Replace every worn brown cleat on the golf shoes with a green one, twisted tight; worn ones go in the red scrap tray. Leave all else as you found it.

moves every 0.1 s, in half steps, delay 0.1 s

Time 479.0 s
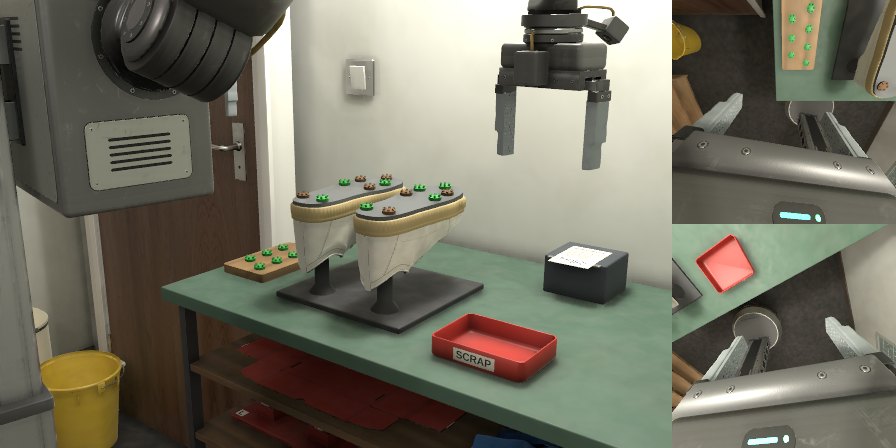C515 R560541460500600500559500419110e530440413 L440544621500600500559500419110e382451619

hold
R500494500 L500494500
R500482500e500482500 L500482500e500482500
R500464500e500464500 L500464500e500464500
R500450500e499452499 L499450499e500452500
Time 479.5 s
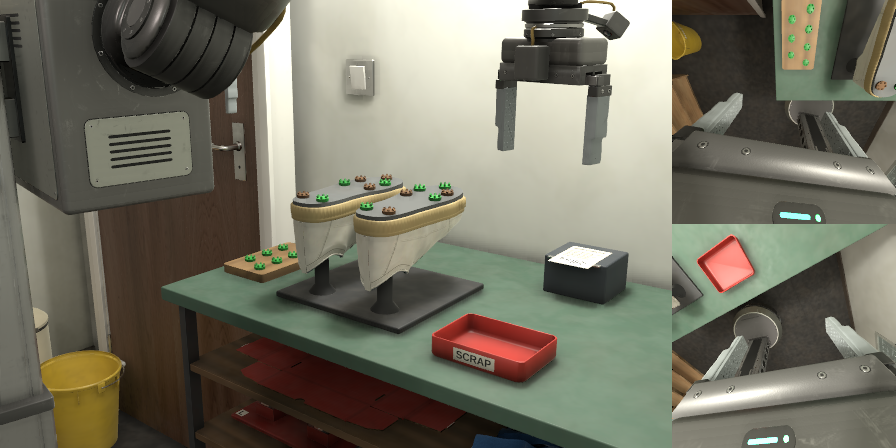C515 R560538460500600500559500419110e529439412 L440542621500600500559500419110e382450619

R499446499e496450499 L499446499e497450497
R499448499e496452499 L499448499e499452499
R500452500e500454500 L500452500e500454500
R500454500e500454500 L500454500e500454500
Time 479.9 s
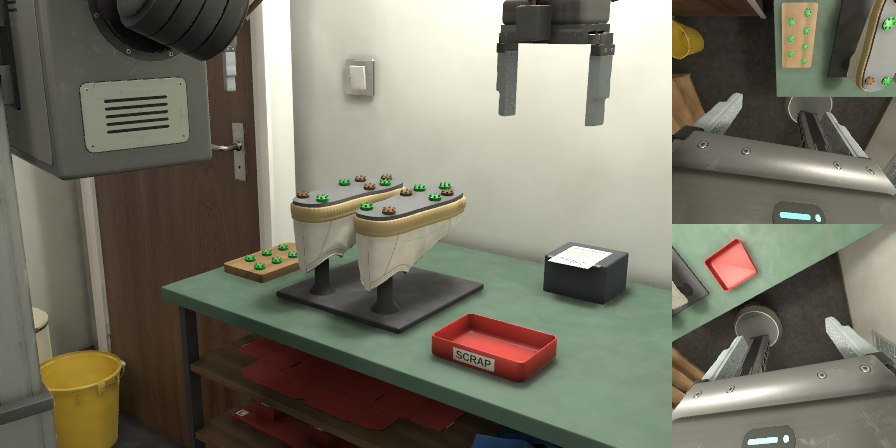C515 R560528460500600500559500419110e529429412 L440531621500600500559500419110e381440619

R500460500e501456501 L501460501e501456501
R500472500e506464503 L500472500e504464504
hold
hold
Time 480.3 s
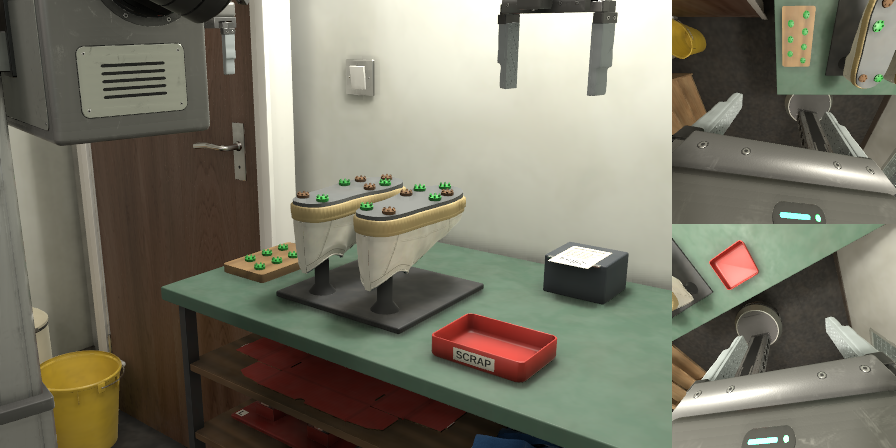C515 R560521460500600500559500419110e529420413 L440524621500600500559500419110e382431619

hold
hold
hold
hold
B500500494
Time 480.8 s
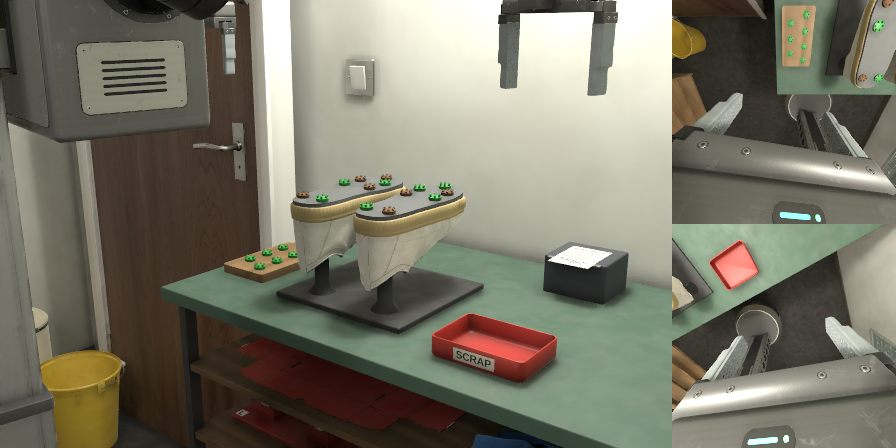C515 R560521460500600500559500419110e530420413 L440524621500600500559500419110e382431619

B499500482
B498500466
R500500494 L503498497 B497500452
B497500441
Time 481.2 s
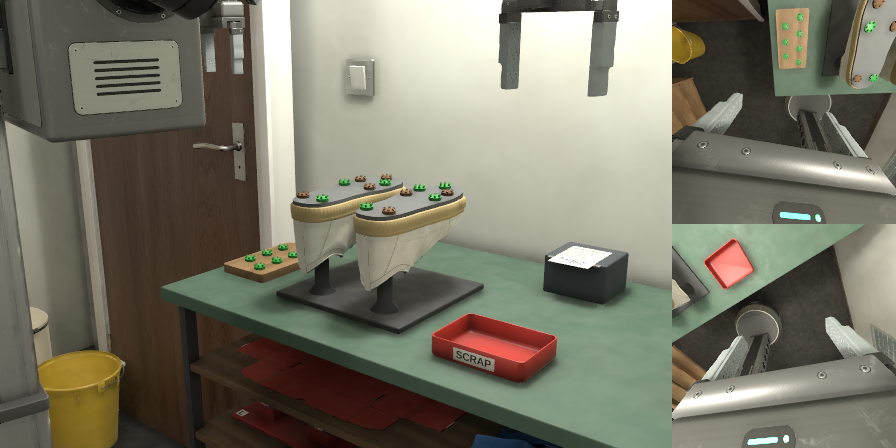C515 R559521455500600500556500417110e526420407 L444524620500600500556500417110e389431620

R500500493 L504498495 B496500433
R501500496 L502498497 B496500428
B496500428
B496500430
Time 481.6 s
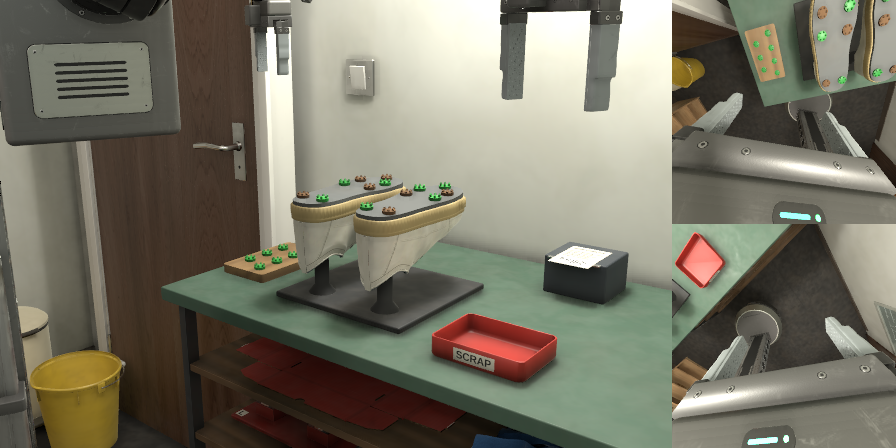C515 R551521427500600500540500408110e508420385 L469524610500600500540500409110e416431621

B496500436
B497500444
B498500455
B498500470
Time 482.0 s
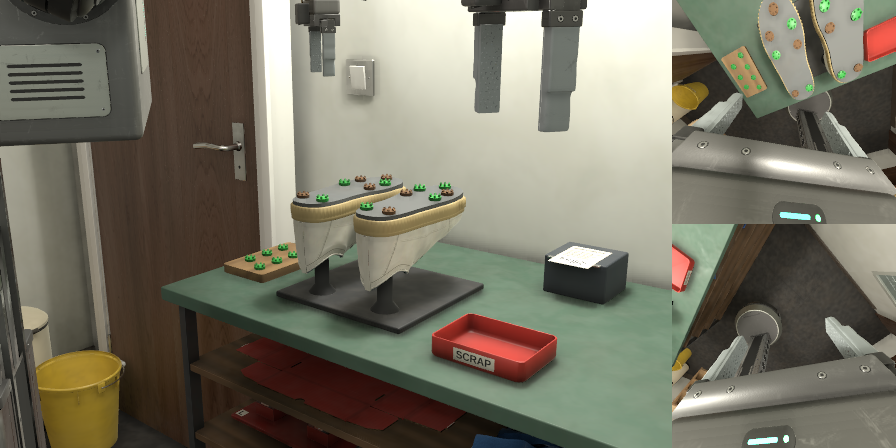C515 R535521396500600500519500402110e487420366 L495524593500600500519500402110e442431616

R501500504 L499502504 B499500485
R502498509 L496502507
hold
R501498504
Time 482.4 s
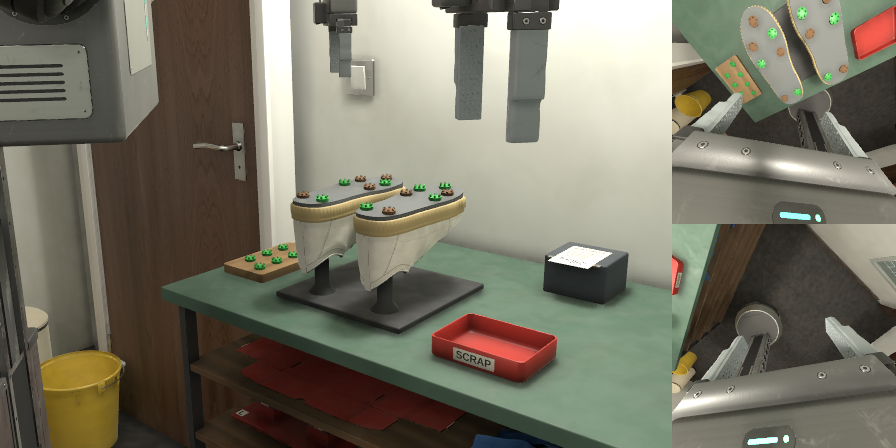C515 R529521389500600500513500401110e480420362 L501524588500600500513500401110e450431614

hold
hold
hold
L500500500
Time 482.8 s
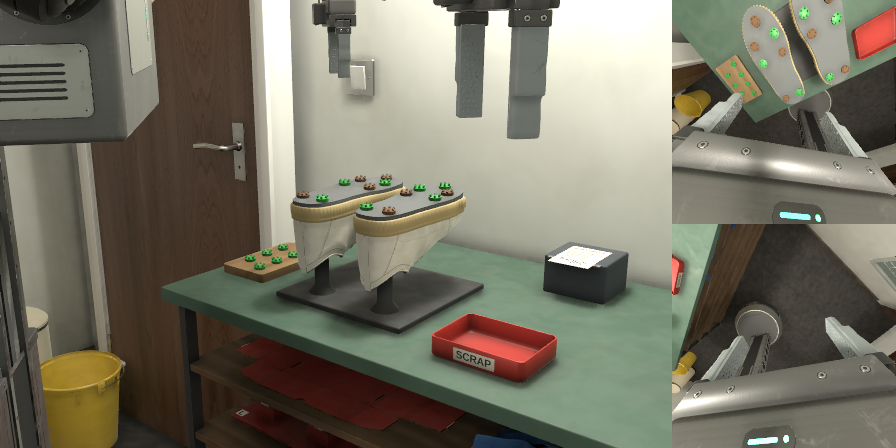C515 R530521390500600500514500401110e481420363 L501524589500600500514500401110e449431615

L500500508500502500500
L500498516500504498500
L500496525501508496500
L502494533501510494500
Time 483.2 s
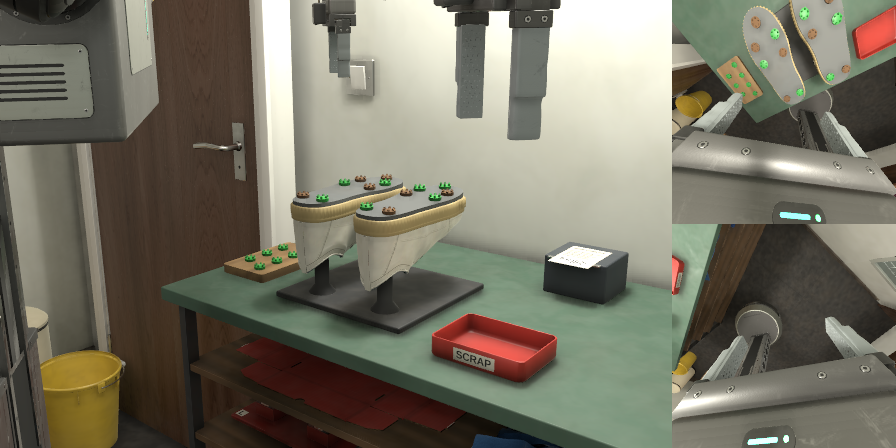C515 R530521390500600500514500401110e481420363 L501524590500600500512500401110e449431615

L500494541502514492500
L499494551504516493500
L498494559504520491500e463506517
L495496569506522491500
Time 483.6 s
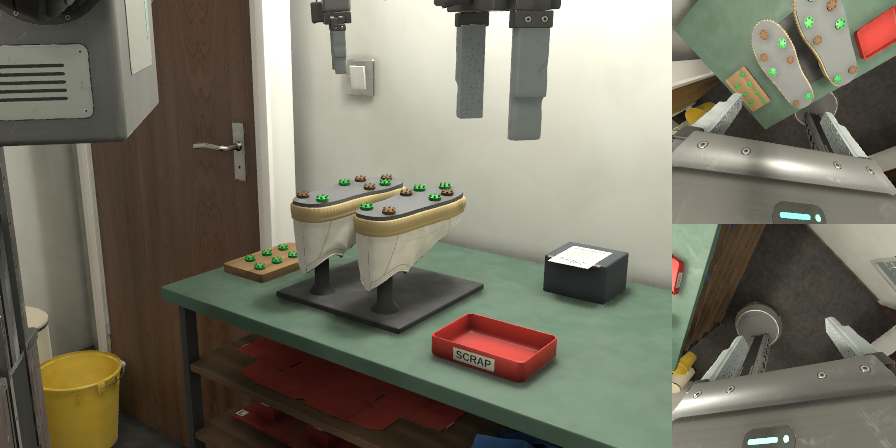C515 R530521390500600500514500401110e481420363 L501523598505600501503501400110e443433618

L492498574506524491500
L484502579508528492500
L481504584508530492500
L475510584510532494500
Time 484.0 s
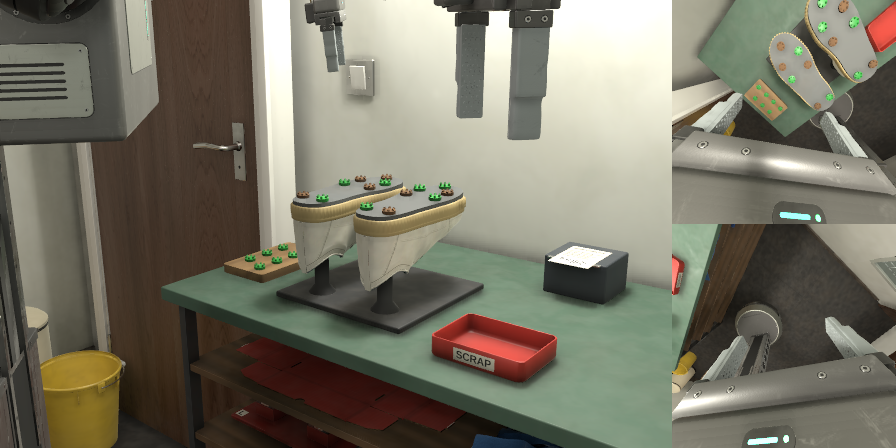C515 R530521390500600500514500401110e481420363 L500523612512599504486505401110e434436623

L472516586510536494500
L468524585511538497500e447538524
L463532583513542497500e449542522
L460540577513544499500e451548523
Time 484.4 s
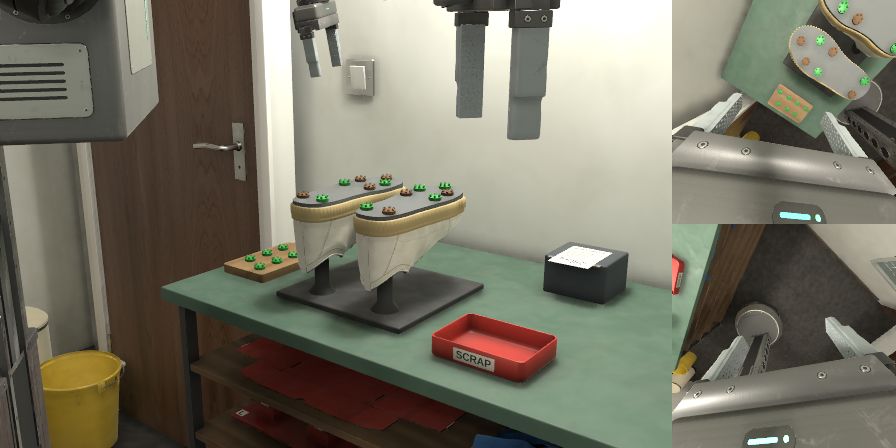C515 R530521390500600500514500401110e481420363 L494526630517598506463512408110e423444629

L458546570512546501500e455558524
L457556564511548505500e462562521
L459564558511552507500e470564519
L461572548511556507500e473568518
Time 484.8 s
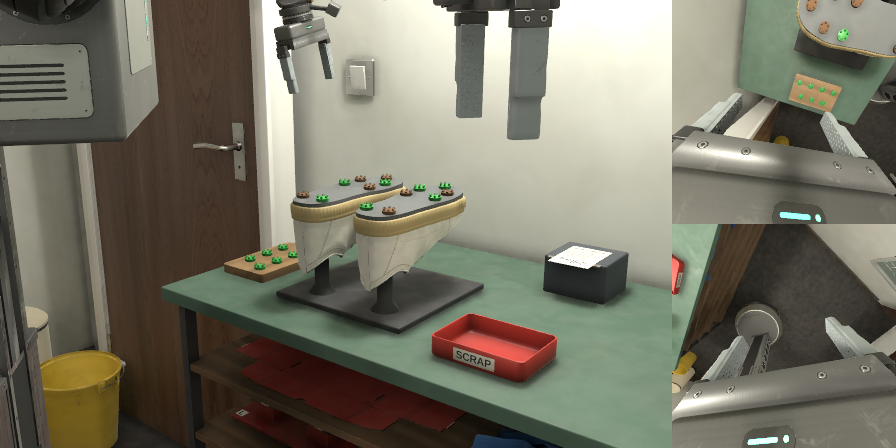C515 R530521390500600500514500401110e481420363 L486535644519598508436518425110e414455633

L464576538509558506500e480572516
L468580527508558508500e486574513
L472580520508560510500e495576511
L477580511508562510500e500572508
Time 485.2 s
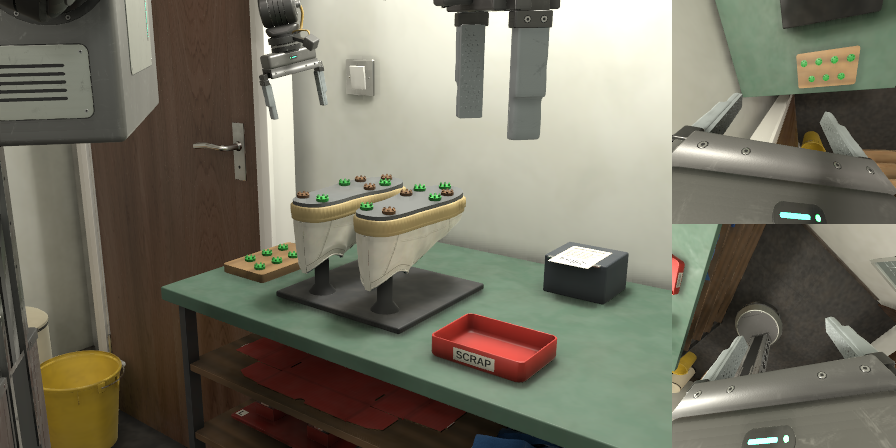C515 R530521390500600500514500401110e481420363 L479550652517598506412518457110e409469637

L485580502506562510500e507568506
L489580495503564511500
L492574492503562511500
L497568487502562509500e516554500
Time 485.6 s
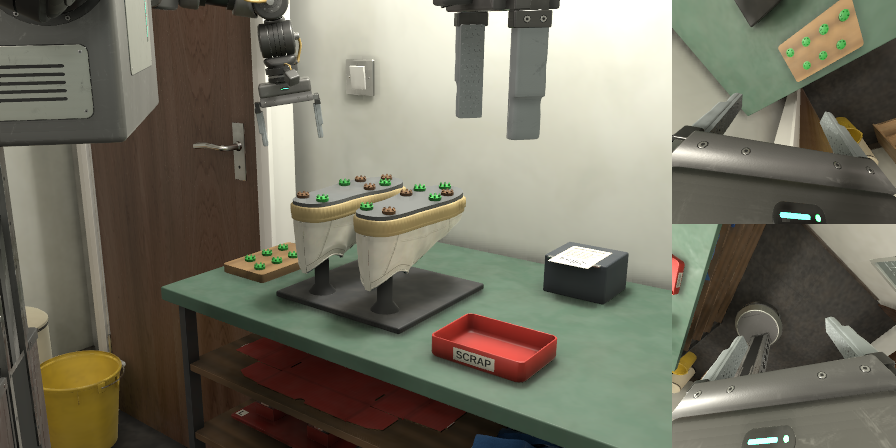C515 R530521390500600500514500401110e480420363 L475566653512599503401512498110e410483638

L502564484502560509500e521550497
L506556483502556507500e525542498
L506552483502552507500e526542496
L508544484502548507500e524534496
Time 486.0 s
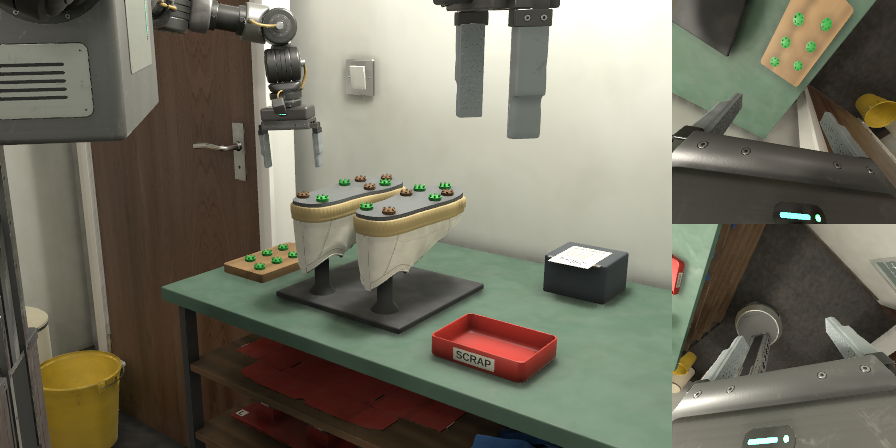C515 R530520390500600500514500401110e481420363 L475579650506600501408506539110e415493638

L508538484500544506500
L510532484501538504500
L508526485501534504500
L507520489501528504500
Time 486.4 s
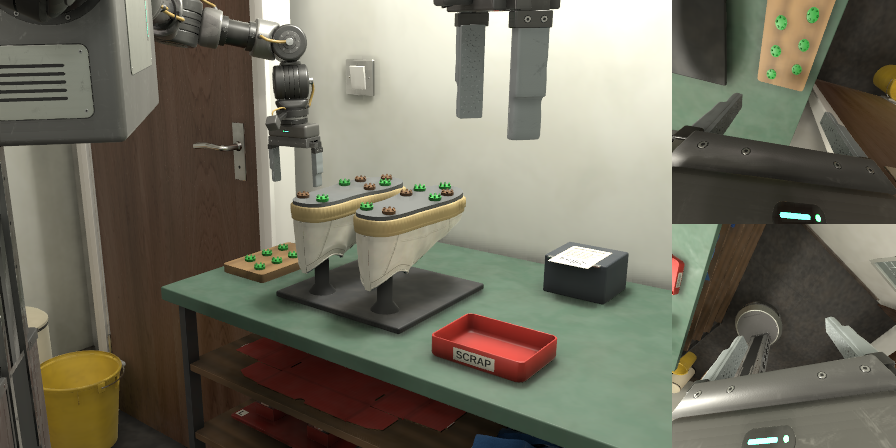C515 R530521390500600500514500401110e481420363 L477587647502600500424502566110e419500637

L506516491500520502500
L503510495500514502500
L501506496
hold
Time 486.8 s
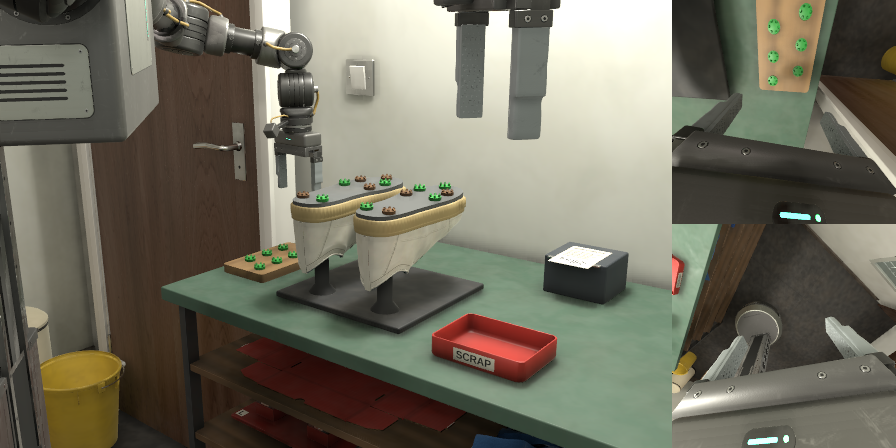C515 R530521390500600500514500401110e481420363 L478591645500600500436500577110e422503636

L500500500
hold
hold
L511486490500508500460e508488502
L524472479502514499460e518484502
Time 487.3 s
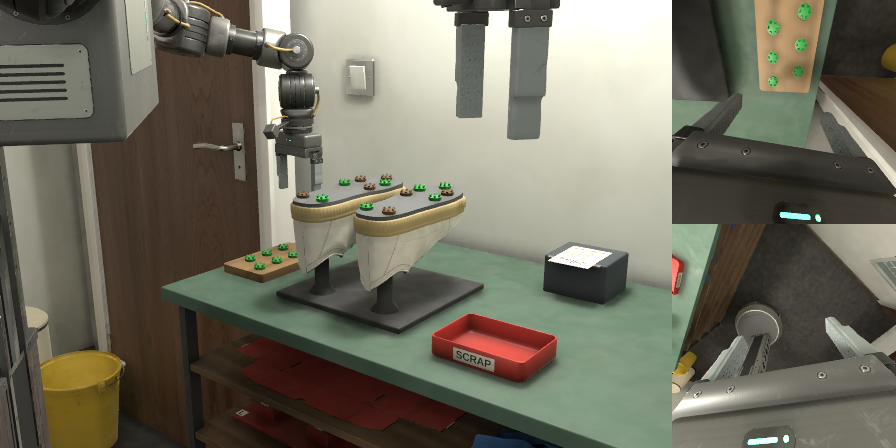C515 R530521390500600500514500401110e481420363 L478591645500600500437500577110e423504636

L542454463502516499460e529480501
L554444448500514500460e544478499
L562440443500514500460e556470498
L559446447500514502460e557460496
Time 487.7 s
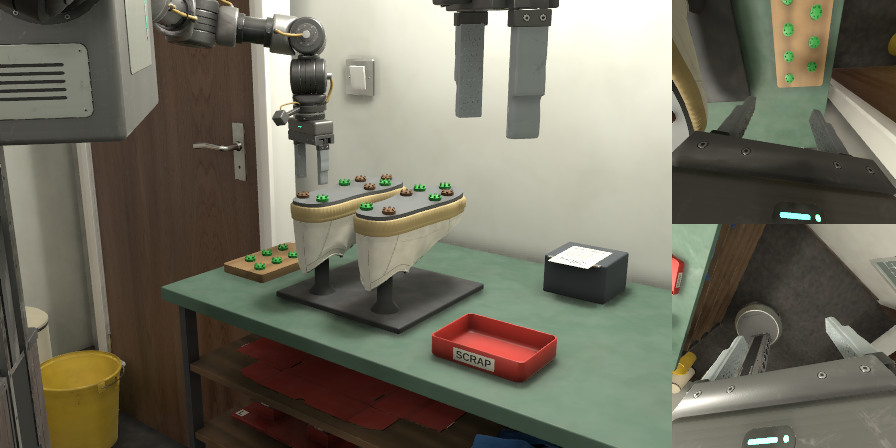C515 R530520390500600500514500401110e481420363 L487581637501600501445500584068e428500636

L559452445500514502473e560458492
L565450440500514500500e569454488
L570456433500514500500e577456482
L568466433500516500500e578460478
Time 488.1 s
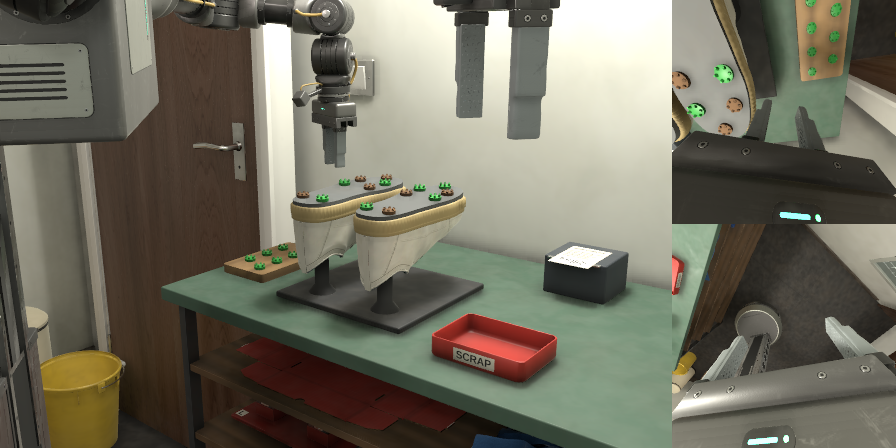C515 R530520390500600500514500401110e481420363 L500571626501600501454500589034e440492635

L558478440500514500500e567472478
L541488459500512500500e548478483
L524494477
L508498492
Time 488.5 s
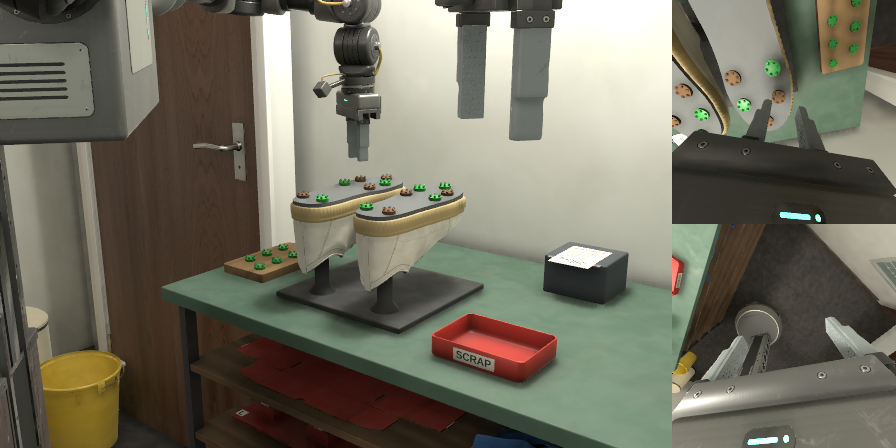C515 R530521390500600500514500401110e481419363 L510568615500600501462499593034e454485630

hold
hold
hold
hold
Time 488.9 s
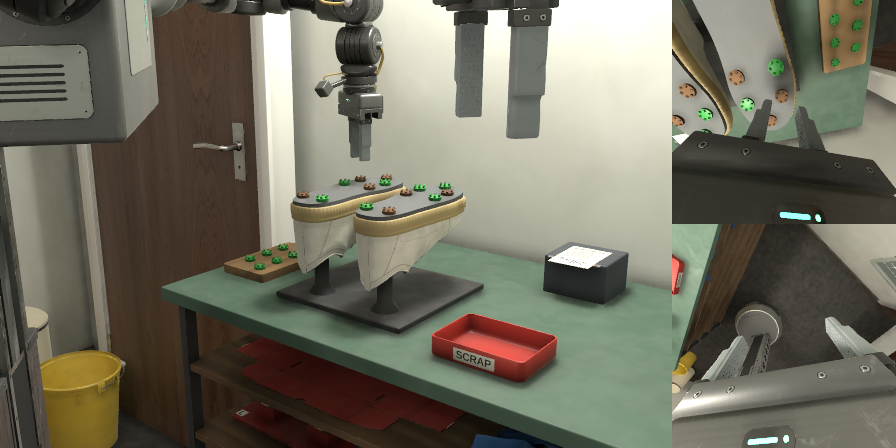C515 R530520390500600500514500401110e480420363 L511567615500600501462500593034e455485630

hold
hold
L499510498
L499522496e506500500
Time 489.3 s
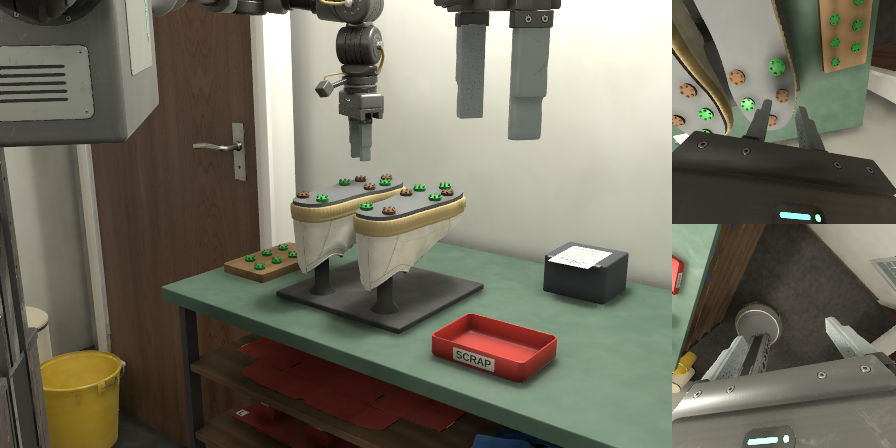C515 R530521390500600500514500401110e480420363 L511567614500600501462499593034e455485630

L499532496e507498498
L501536496e511498499
L500538498e511500499
L500532498e509504498
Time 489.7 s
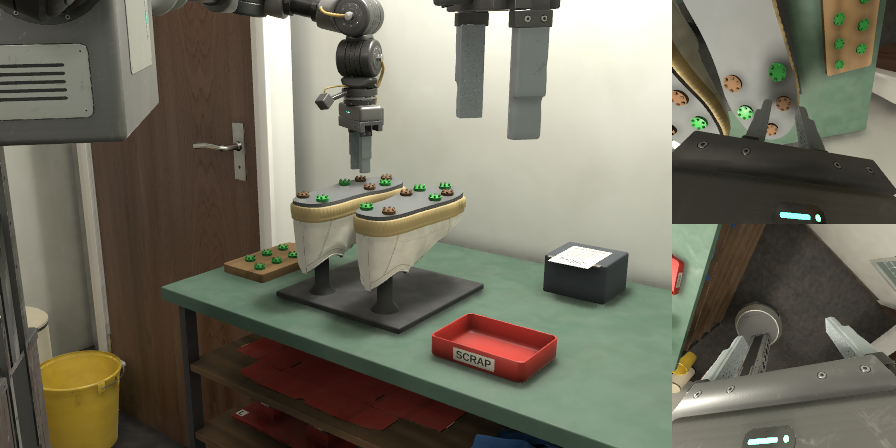C515 R530521390500600500514500401110e481420363 L511574614500600501462499593034e456485629

L500520500
L500510500
hold
hold
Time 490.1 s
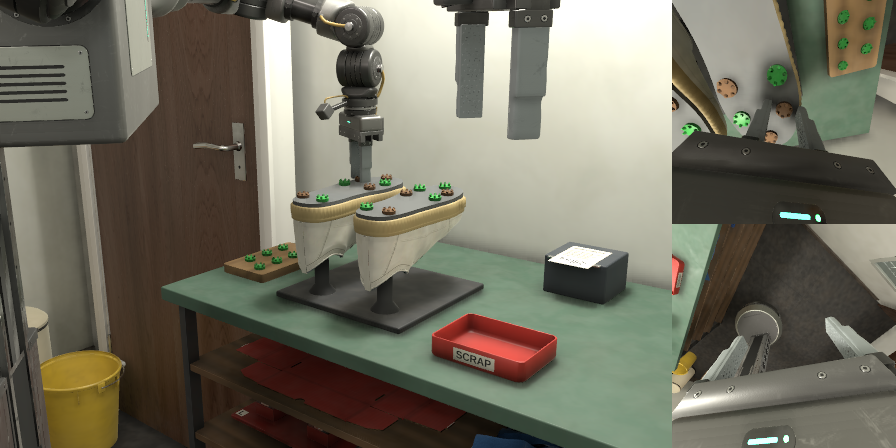C515 R530521390500600500514500401110e480420363 L511578614500600501462499593034e457486629

L500500500
L500500500500500500466
hold
hold
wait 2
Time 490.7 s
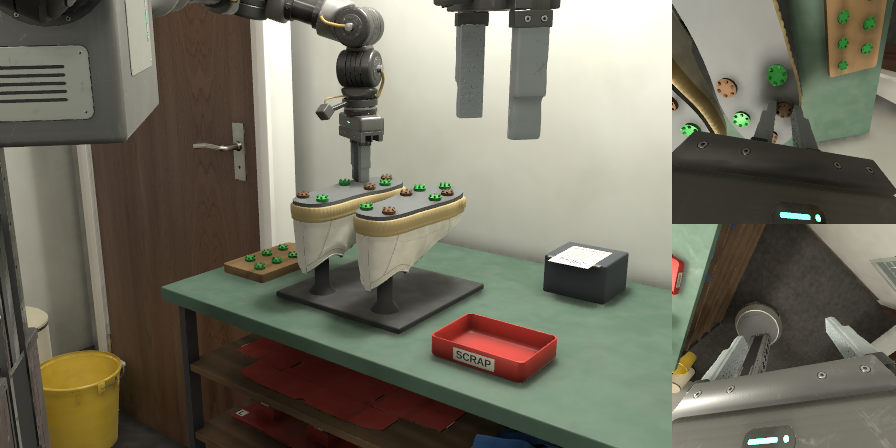C515 R530521390500600500514500401110e480420363 L511578614500600501462499593022e457486629

hold
L500500500500486500500
L500500500500458500500
L500500500500426500500
L498500500500398500500
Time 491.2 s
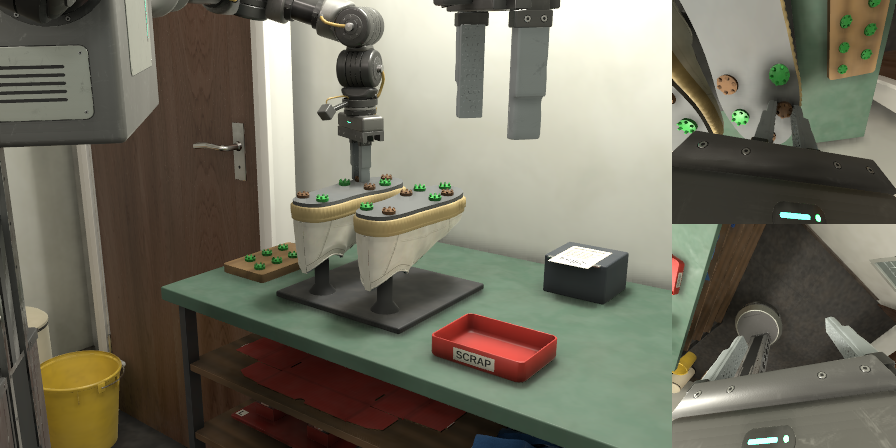C515 R530521390500600500514500401110e480420363 L511578614500600501452500588021e457486629

L498500500500384500500
L500500498500380500500e498506500
L500500498500380500500e500494498
L500500498500382500500
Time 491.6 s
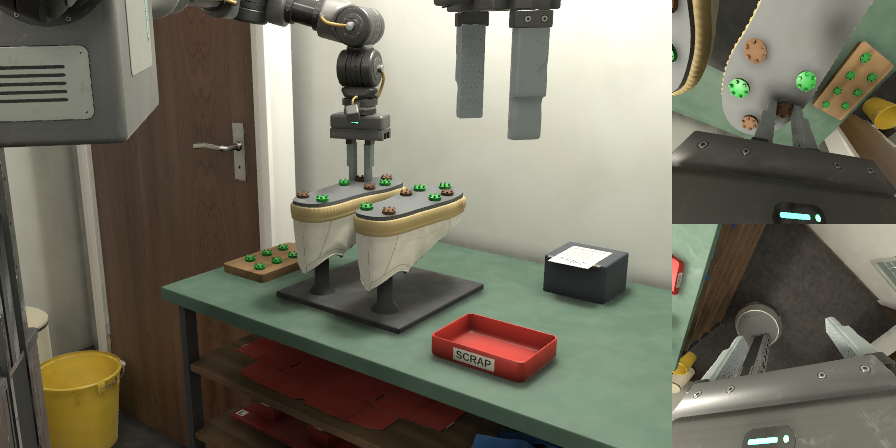C515 R530521390500600500514500401110e480420363 L511578614500600501405500531021e457488629

L500500498500380500500e502498499
L500502498500378500500
L500502498498380500500e502494500
L500502498498380500500
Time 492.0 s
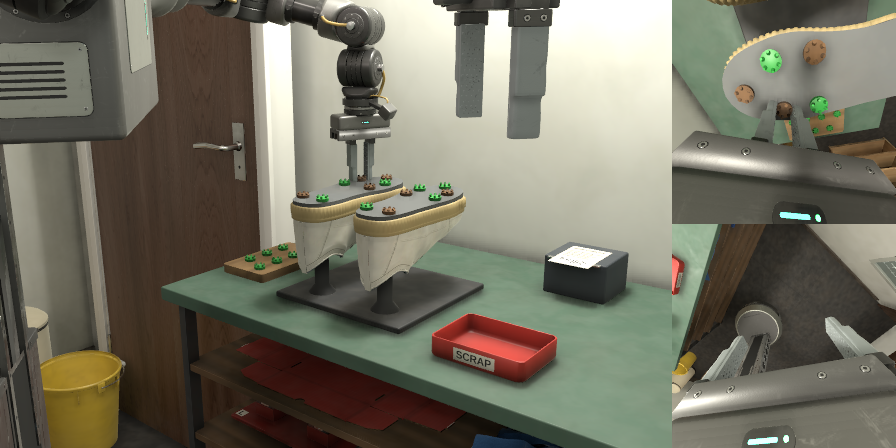C515 R530520390500600500514500401110e481419363 L511578614499600501413500451021e457488629

L500502498500380500500
L500502498500380500500e496508501
L500502498500380500500e500496500
L500502498498380500500
